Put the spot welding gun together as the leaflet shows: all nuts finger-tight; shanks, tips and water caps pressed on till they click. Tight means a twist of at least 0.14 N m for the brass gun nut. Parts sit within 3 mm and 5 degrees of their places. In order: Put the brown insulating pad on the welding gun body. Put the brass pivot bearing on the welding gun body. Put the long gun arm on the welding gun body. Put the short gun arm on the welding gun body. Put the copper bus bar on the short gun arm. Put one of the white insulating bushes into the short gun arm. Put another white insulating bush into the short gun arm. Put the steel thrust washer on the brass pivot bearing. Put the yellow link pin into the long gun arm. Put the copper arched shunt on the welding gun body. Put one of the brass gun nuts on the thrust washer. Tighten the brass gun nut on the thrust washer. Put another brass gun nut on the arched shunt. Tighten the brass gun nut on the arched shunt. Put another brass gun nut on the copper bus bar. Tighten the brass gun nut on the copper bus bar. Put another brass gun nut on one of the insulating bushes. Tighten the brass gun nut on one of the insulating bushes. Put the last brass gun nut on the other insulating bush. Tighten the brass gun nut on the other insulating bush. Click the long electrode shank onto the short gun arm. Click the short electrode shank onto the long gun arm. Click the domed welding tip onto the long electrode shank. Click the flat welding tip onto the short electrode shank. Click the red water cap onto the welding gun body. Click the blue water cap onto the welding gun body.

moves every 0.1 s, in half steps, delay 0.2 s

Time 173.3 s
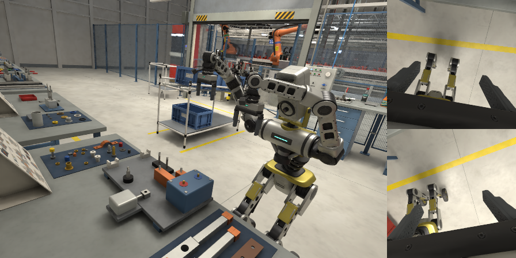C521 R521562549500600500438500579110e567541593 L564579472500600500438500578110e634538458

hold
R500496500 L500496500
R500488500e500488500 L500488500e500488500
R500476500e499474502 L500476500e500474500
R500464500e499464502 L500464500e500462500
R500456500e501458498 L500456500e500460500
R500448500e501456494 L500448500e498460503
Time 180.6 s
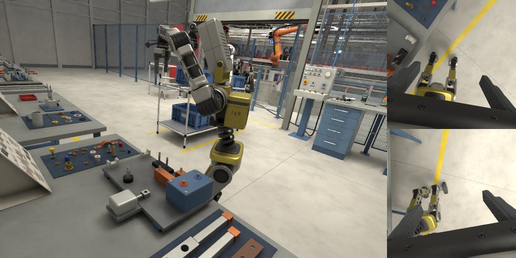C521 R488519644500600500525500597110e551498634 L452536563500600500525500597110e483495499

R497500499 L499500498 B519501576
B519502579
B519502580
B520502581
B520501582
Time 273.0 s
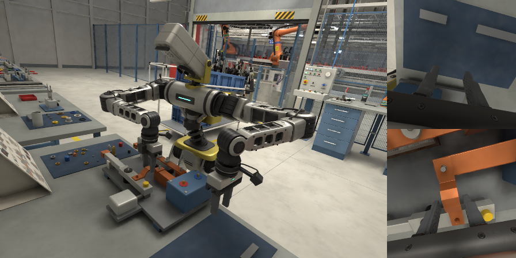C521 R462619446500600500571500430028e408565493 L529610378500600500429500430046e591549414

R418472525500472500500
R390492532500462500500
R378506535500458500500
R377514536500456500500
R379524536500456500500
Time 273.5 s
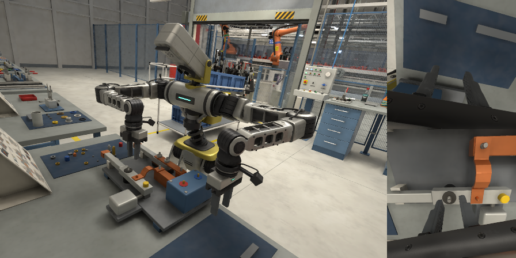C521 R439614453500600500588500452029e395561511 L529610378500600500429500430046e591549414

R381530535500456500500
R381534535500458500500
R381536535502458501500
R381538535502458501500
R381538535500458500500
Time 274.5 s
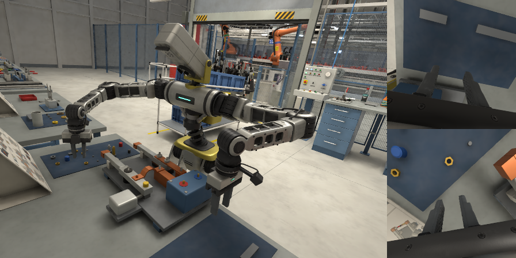C521 R372633473501600500595499531029e387565542 L529610378500600500429500430046e591549414

R392534531500460500500
R414526524500468500500
R440518514499478502500
R471510506500488503500
hold
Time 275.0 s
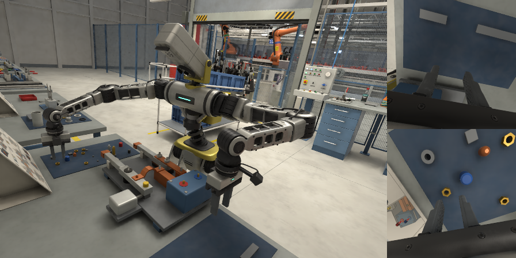C521 R346641482501600500581499559029e388568537 L529610378500600500429500430046e591549414

hold
R500498497
hold
R501500498
R501502498
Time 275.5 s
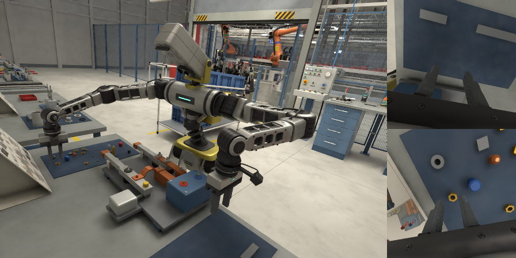C521 R345641482500600501579500561029e388569536 L529610378500600500429500430046e591549414

R503516500498502499500
R504530501
R503532500500502500500
R501528498
R500516500
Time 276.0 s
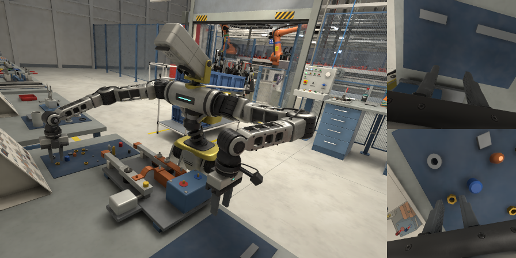C521 R345646481500600500580500560029e389571535 L529610378500600500429500430046e591549414

hold
R500500500
R500500500500500500471
hold
R500502500
hold
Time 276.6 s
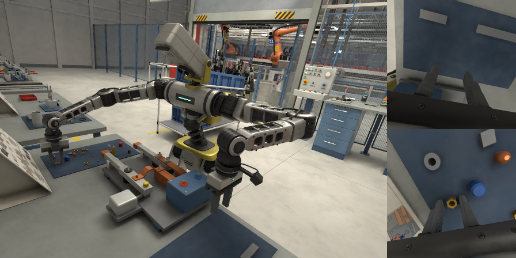C521 R345649482500600500580500559016e389572535 L529610378500600500429500430046e591549414

hold
hold
R504476498500498500500
R511450496500490500500
R533444489500470500500
R562452480500448500500
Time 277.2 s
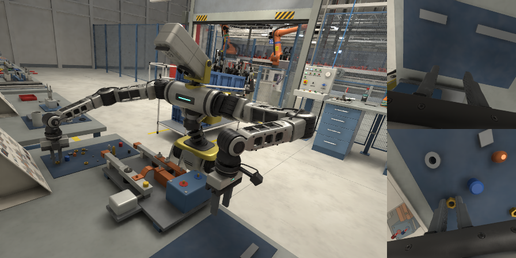C521 R346643481500600500578500562016e388569537 L529610378500600500429500430046e591549414

R584458472500430500500
R600464467501418498500
R607468465501412498500
R607468465501412498500
R607468465501412498500e499482480
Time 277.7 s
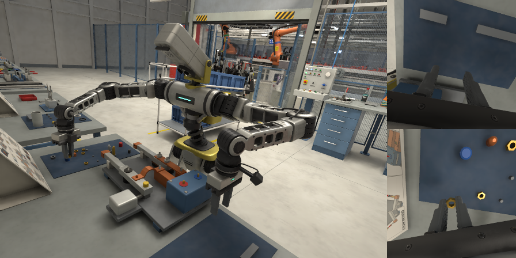C521 R370632473499600500522500598016e387564542 L529610378500600500429500430046e591549414

R605470464500412497500
R605470464500412497500
R605470464500412500500
R605474464500412500500
R605480467501412498500
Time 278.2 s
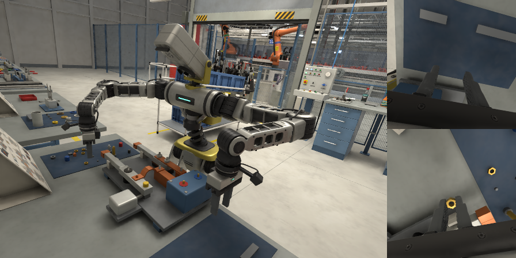C521 R399623463500600500440500580016e388561534 L529610378500600500429500430046e591550414

R604486465501412498500
R604492465500412500500
R604500465500414500500
R597506467498420499500
R575508475498438499500
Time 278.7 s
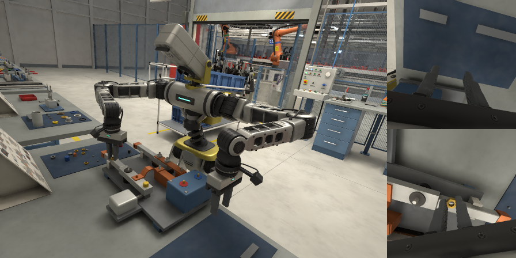C521 R429620453500600500400499508016e393561515 L529610378500600500429500430046e591550414

R553506482500456500500
R526504491500478500500
R507502498500494500500
R500500500
hold
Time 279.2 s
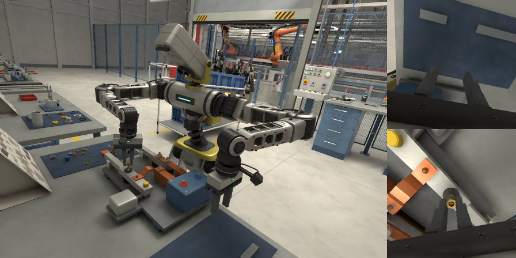C521 R441621449500600500404500472016e398562506 L529610378500600500429500430046e591550414

hold
R500506500
R500514500
R500516500
R500514500
R500514500
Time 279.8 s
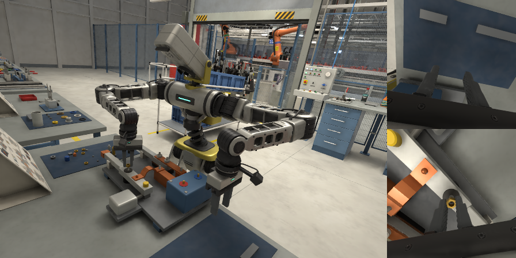C521 R441624449500600500404500473016e398563506 L529610378500600500429500430046e591550414

R500514500498504499500
R500508500498530499500
R500502500500562500500e500496500
R500502500501590498500
R500502500501606498500
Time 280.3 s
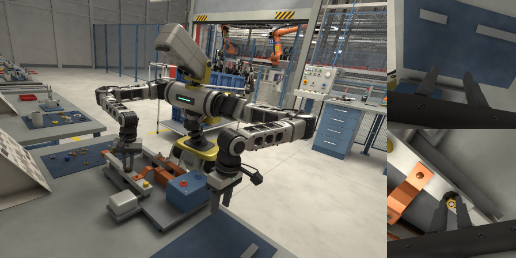C521 R441626449500600500400500496016e398564506 L529610378500600500429500430046e591549414

R500502500500612500500
R500502500500614500500
R500502500500614500500
R500502500500614500500
R500502500500614500500
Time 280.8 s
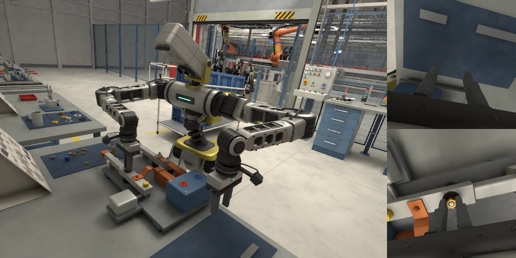C521 R441626449500600500458500591016e398566507 L529610378500600500429500430046e591549414

R500502500500614500500
R500502500500614500500
R500502500500614500500
R500502500500614500500
R500502500500614500500
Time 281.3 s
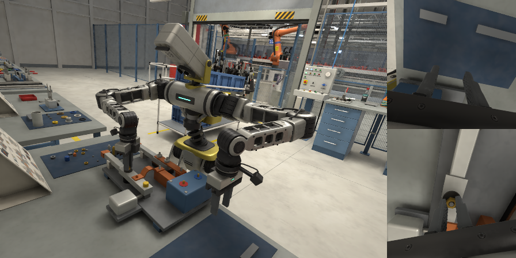C521 R441626449500600500552500585016e398569507 L529610378500600500429500430046e591549414

R500502500500614500500
R500500500500614500500
R500500500500614500500
R500500500500614500500
R500500500500614500500
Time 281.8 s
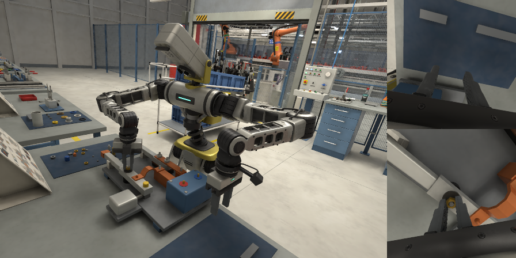C521 R441626449500600500600500493016e399573508 L529610378500600500429500430046e591549414

R500500500500614500500
R500500500500612500500
R500500500500612500500
R500500500500614500500
R500500500500614500500
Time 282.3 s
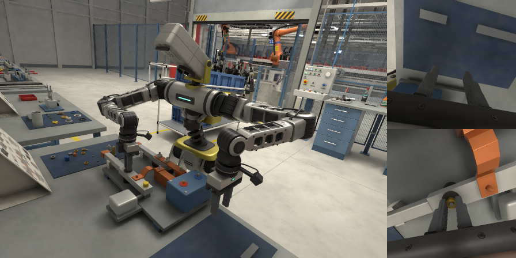C521 R441626449500600500540500408016e400578508 L529610378500600500429500430046e591549414

R500500500500614500500
R500500500500606500500
R500500500500566500500
hold
hold
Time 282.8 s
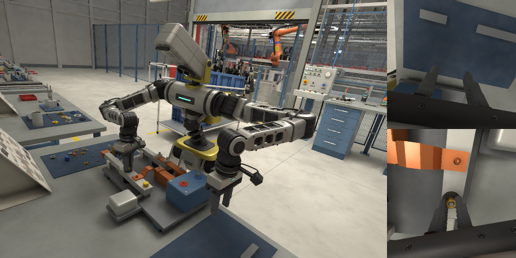C521 R441626449500600500450500413016e402582509 L529610378500600500429500430046e591549414

R500500500500500500500
R500500500500496500510
R500500500500470500508
R500500500500436500500
R500500500500410500500
R500500500500392500500
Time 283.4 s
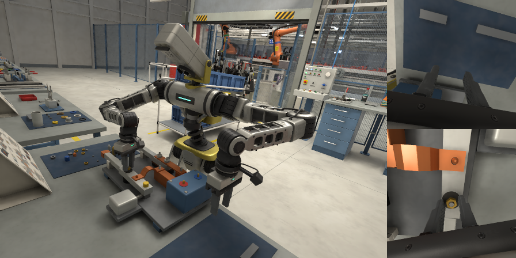C521 R441626449500600500464500407024e401581508 L529610378500600500429500430046e591549414

R500500500500384500500
R500500500500382500500
R499500502500384500500
R500498500500384500500
R500500500500382500500
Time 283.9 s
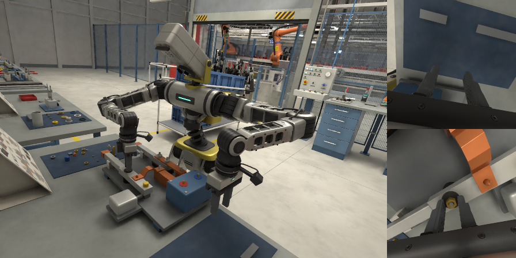C521 R441626449500600500563500422024e400576508 L529610378500600500429500430046e591549414

R500500500500382500500
R500500500500384500500
R500500500498384499500
R500500500500382500500
R500500500500382500500
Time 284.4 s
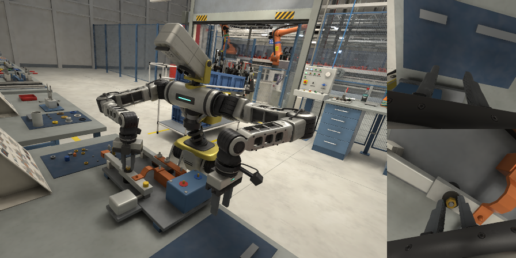C521 R441626449500600500597500523024e399572508 L529610378500600500429500430046e591549414

R500500500500384500500
R499500502500384500500
R500500500500382500500
R501498498500382500500
R500500500500382500500
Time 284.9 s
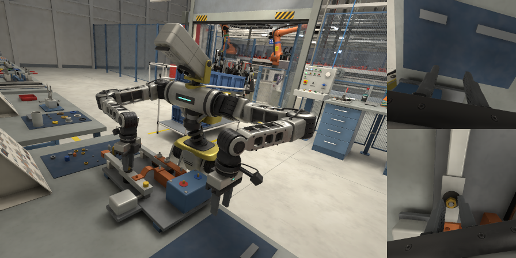C521 R441626449500600500521500598024e398568507 L529610378500600500429500430046e591549414

R500500500500384500500
R500500500500384500500
R500500500500382500500
R500500500500382500500
R500500500500396500489
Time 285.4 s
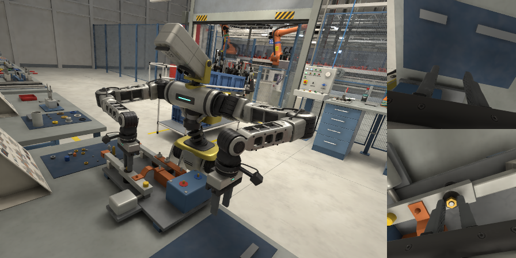C521 R441626449500600499421500561024e398565507 L529610378500600500429500430046e591549414

R500500500500464500500
R500500500500540500500
R500500500500588500500
R500500500500610500500
R500500500500616500496
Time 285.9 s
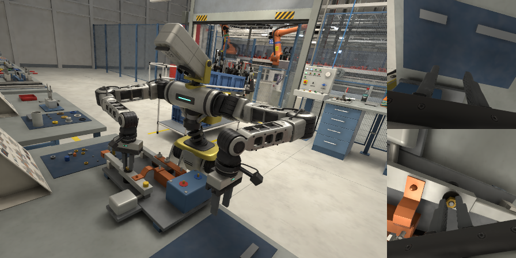C521 R441626449500600500406500534016e398565507 L529610378500600500429500430046e591549414

R500500500501616498500
R500500500501618498500
R500500500500618500500e500502500
R500500500500616500500
R500500500500616500500
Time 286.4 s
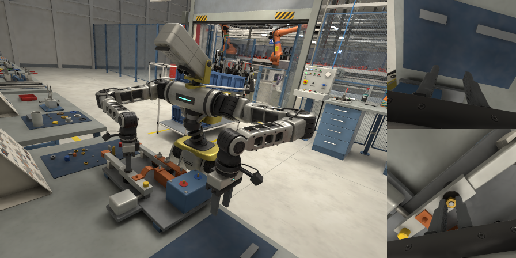C521 R441626449500600500501500600016e398568507 L529610378500600500429500430046e591549414

R500500500500618500500
R499500502500618500500
R499500502500618500500
R499500502501618498500
R500500500501616498500
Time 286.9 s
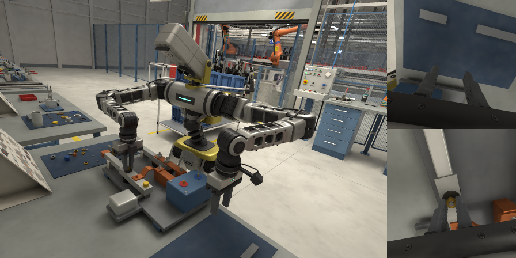C521 R441626449500600499585500553016e398571507 L529610378500600500429500430046e591549414

R500500500502616501500
R500500500502618501500
R502500501500618500500
R502500501500618500500
R502500501500616500500
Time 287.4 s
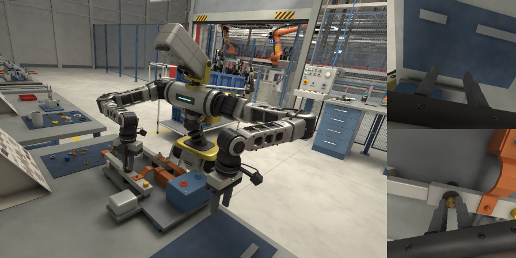C521 R441626449500600500584500446016e399575508 L529610378500600500429500430046e591549414

R502500501500616500500
R502500501501618498500
R502500501501618498500
R500500500500608500500
R500500500500566500500
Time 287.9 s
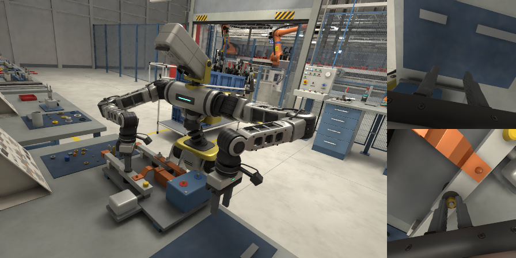C521 R441626449500600500487500401016e401580508 L529610378500600500429500430046e591549414

R501500498500522500500
R501500498500504500500
hold
R500500500500494500510
R500500500500468500507
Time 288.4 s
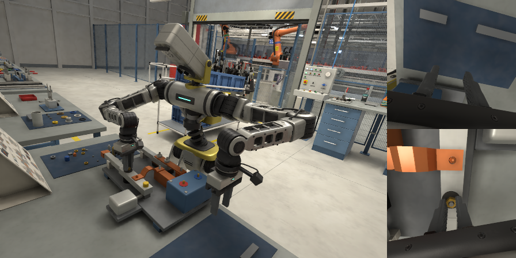C521 R441627449500600500448500414016e402582508 L529610378500600500429500430046e591549414

R500500500500438500500
R500500500500410500500
R500500500500392500500
R500500500500384500500
R500498500500382500500
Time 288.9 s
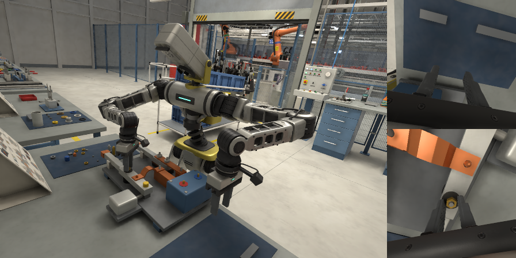C521 R441627449500600500501500400023e401579508 L529610378500600500429500430046e591549414

R500500500500382500500
R500500500500384500500
R500500500500384500500
R500500500500382500500
R499500502501382498500
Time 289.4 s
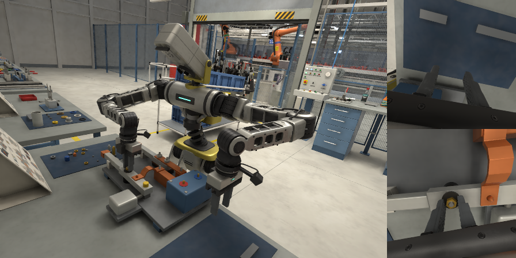C521 R441626449500600500590500457023e399574508 L529610378500600500429500430046e591549414

R500500500500384500500
R500500500500384500500
R500500500500382500500
R498500499498382499500
R500500500500384500500
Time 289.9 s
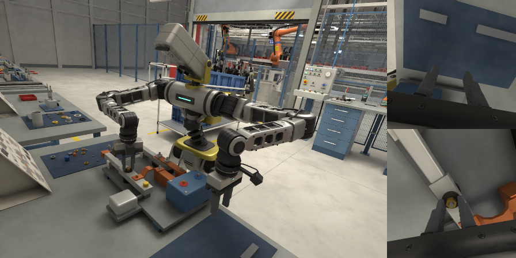C521 R441627449500600500577500563023e398570507 L529610378500600500429500430046e591549414

R500500500500384500500
R500498500501382498500
R499500502500382500500
R500500500500384500500
R501500498500384500500
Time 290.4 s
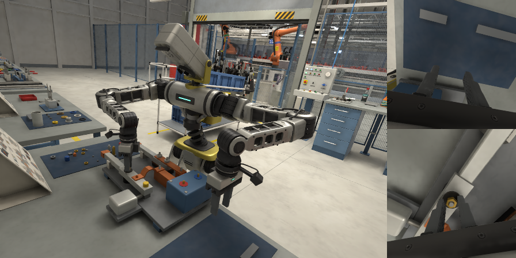C521 R441626449500600500476500597023e398567507 L529610378500600500429500430046e591549414

R501500498500382500500
R500500500500382500500
R500500500500396500489
R500500500500464500500
R500500500500540500500
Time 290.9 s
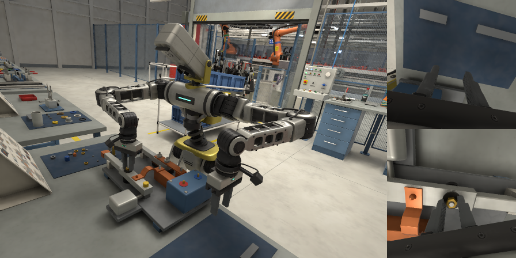C521 R441626449500600500402500522022e398564506 L529610378500600500429500430046e591549414

R500500500500588500500
R500500500500610500500
R500500500500616500500
R500500500500616500500
R500500500500618500500
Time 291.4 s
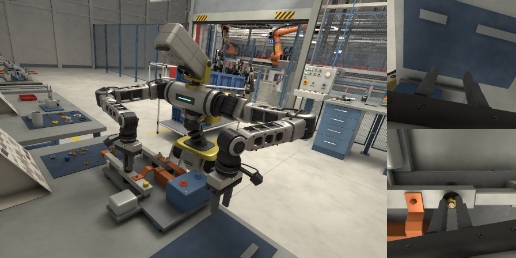C521 R441627449500600500438500578016e398566507 L529610378500600500429500430046e591549414

R500500500500618500500e500502500
R500500500500616500500
R500500500500616500500
R500500500500618500500
R500500500500618500500
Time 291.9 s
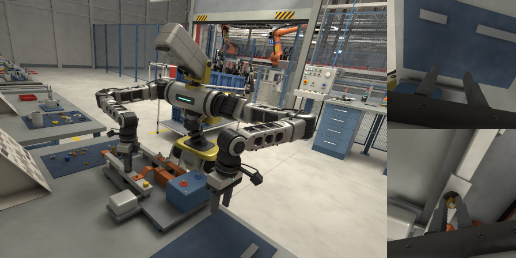C521 R441627449500600500544500590016e398568507 L529610378500600500429500430046e591549414

R500500500500618500500
R500500500500618500500
R500500500500616500500
R500500500500616500500
R500500500500618500500
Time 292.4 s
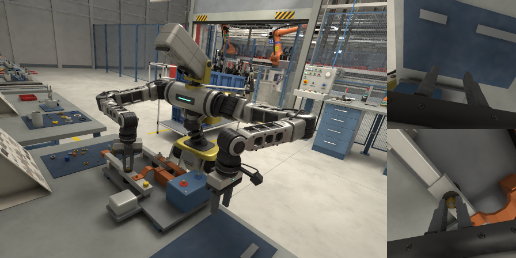C521 R441627449500600500599500510016e399572508 L529610378500600500429500430046e591549414

R500500500500618500500
R500500500500616500500
R500500500500616500500
R500500500500618500500
R500500500501618498500
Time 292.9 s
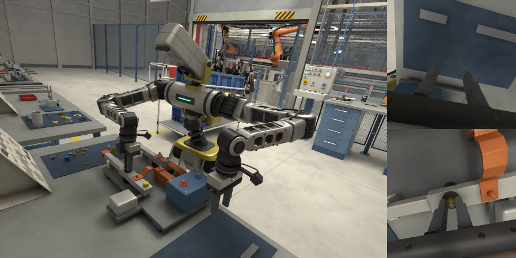C521 R441627449500600500552499415016e400577508 L529610378500600500429500430046e591549414

R500500500501618498500
R500500500500608500500
R500500500500566500500
R500500500500524500500
hold
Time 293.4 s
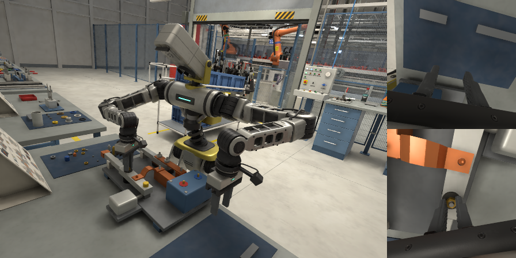C521 R441627449500600500452500412016e401581509 L529610378500600500429500430046e591549414

hold
R500500500500466500510
R500500500500432500507
R500500500500408500500
R500500500500392500500
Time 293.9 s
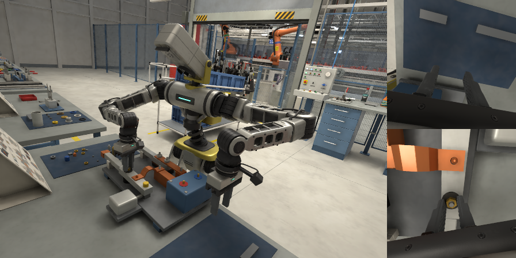C521 R441627449500600500471500404023e401580509 L529610378500600500429500430046e591549414

R500500500500386500500
R500500500500384500500
R500500500500382500500
R499500502500382500500
R500500500500384500500
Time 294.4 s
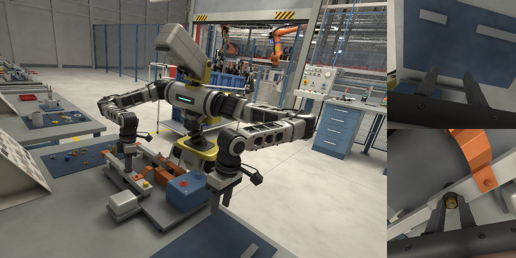C521 R441627449500600500563500422023e400576508 L529610378500600500429500430046e591549414

R500500500500384500500
R500500500498382499500
R500500500498382499500
R500500500500382500500
R500500500500384500500
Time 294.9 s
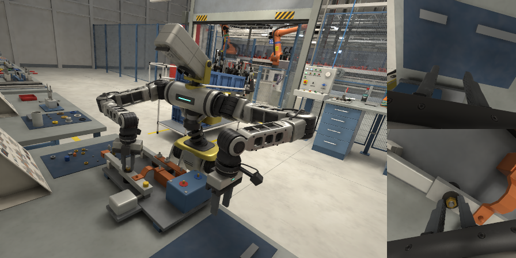C521 R441627449500600500597500523023e399572507 L529610378500600500429500430046e591549414

R500500500500384500500
R500500500500382500500
R500498500500382500500
R500500500500384500500
R500500500500384500500
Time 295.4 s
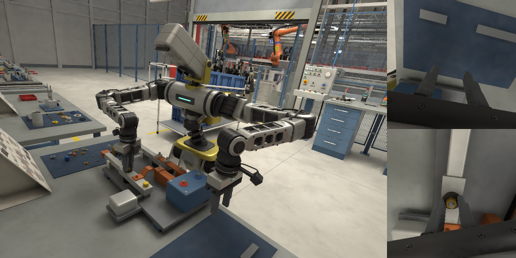C521 R441627449500600500521500598023e398568507 L529610378500600500429500430046e591549414

R500500500500382500500
R500500500500382500500
R500500500501384498500
R500500500500384500500
R500500500500396500489
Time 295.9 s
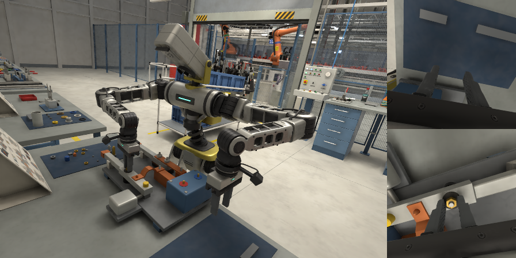C521 R441627449500600500421500561023e398565507 L529610378500600500429500430046e591549414

R500500500500464500500
R500500500500540500500
R500500500500586500500
R500500500500608500500
R500500500500616500500
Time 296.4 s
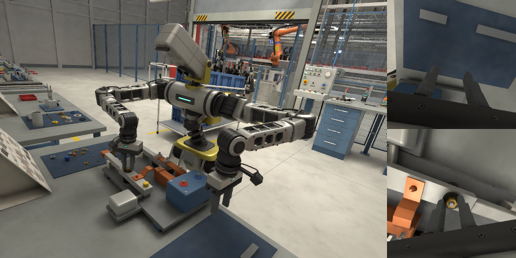C521 R441627449500600500406500535020e398565507 L529610378500600500429500430046e591549414

R500500500500618500500e502506501
R500500500500618500500
R500500500500616500500
R500500500500616500500
R500500500500618500500
